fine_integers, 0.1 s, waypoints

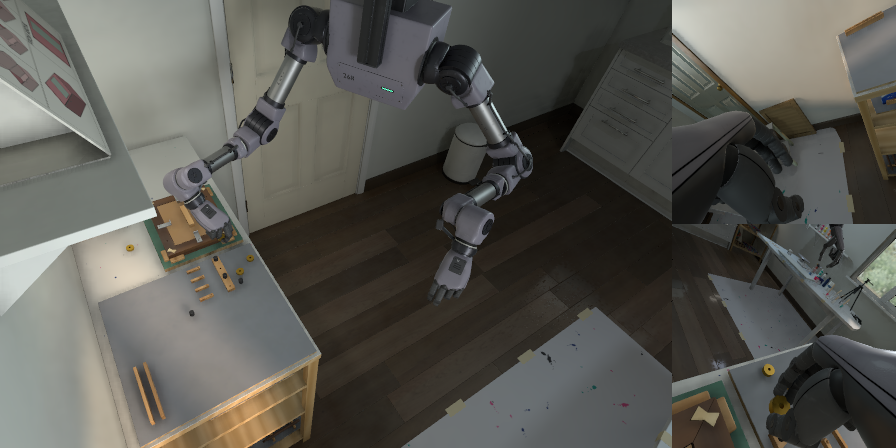R 474 -281 94, 0 4 -100, -3 100 4, 18, tips 15 28 124, 22 62 125, 5 61 125, -12 42 56, -28 40 51. L 402 401 202, 1 -1 -100, -100 1 -1, 34, tips 15 -23 124, 23 -71 125, 5 -71 125, -11 -40 66, -27 -38 60. Base. Camera 1126 388 1142, -63 -26 -73, -46 88 8
47426,-28125,9411,-395,31379,557,1808,1548,2844,12397,2176,6171,12500,500,6132,12491,-1172,4238,5618,-2769,3996,5145,40164,40136,20217,22138,-22270,142,3365,1515,-2257,12399,2265,-7119,12524,500,-7125,12510,-1135,-4042,6553,-2710,-3791,5984,0,0,0

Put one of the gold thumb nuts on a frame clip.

44555,-31220,9711,-1493,31441,510,358,1612,3572,12202,2176,5869,12410,500,5738,12324,-1162,4244,5613,-2731,3933,5168,40180,40118,20217,22029,-22480,153,3402,1509,-2267,12399,2275,-7133,12527,500,-7114,12425,-1143,-4040,6562,-2722,-3809,5931,-2,9,3
